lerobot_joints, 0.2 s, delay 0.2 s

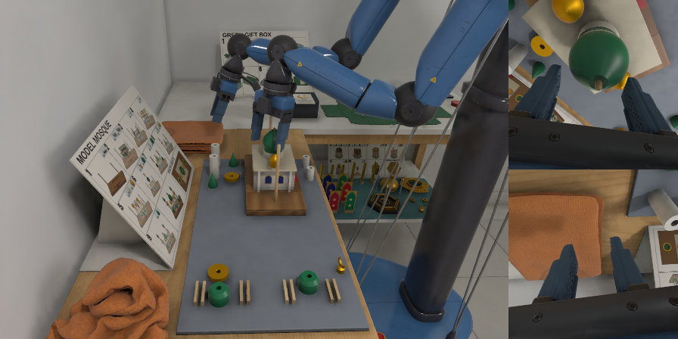R joints -1 18 82 3 -81 -9, 624 -196 128, 34 6 -94, -17 98 0, 40. L joints -28 12 98 -10 -107 70, 478 44 157, 13 12 -98, -71 71 0, 72. Torso joints 785. Base. Camera 556 904 574, -4 -86 -51, -100 4 2
{"right_j1.pos": -0.8, "right_j2.pos": 18.5, "right_j3.pos": 81.9, "right_j4.pos": 3.2, "right_j5.pos": -80.7, "right_j6.pos": -9.1, "right_grip.pos": 42, "left_j1.pos": -28.3, "left_j2.pos": 11.7, "left_j3.pos": 98.5, "left_j4.pos": -10.2, "left_j5.pos": -106.8, "left_j6.pos": 70.0, "left_grip.pos": 76, "t1.pos": 785.3, "forward.pos": 0.0, "left.pos": 0.0, "turn_left.pos": 0.0}

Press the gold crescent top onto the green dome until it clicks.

{"right_j1.pos": -0.8, "right_j2.pos": 18.4, "right_j3.pos": 82.2, "right_j4.pos": 3.2, "right_j5.pos": -80.8, "right_j6.pos": -9.1, "right_grip.pos": 42, "left_j1.pos": -18.4, "left_j2.pos": 15.0, "left_j3.pos": 98.8, "left_j4.pos": -11.2, "left_j5.pos": -107.4, "left_j6.pos": 55.0, "left_grip.pos": 34, "t1.pos": 785.2, "forward.pos": -0.1, "left.pos": 0.0, "turn_left.pos": 0.0}
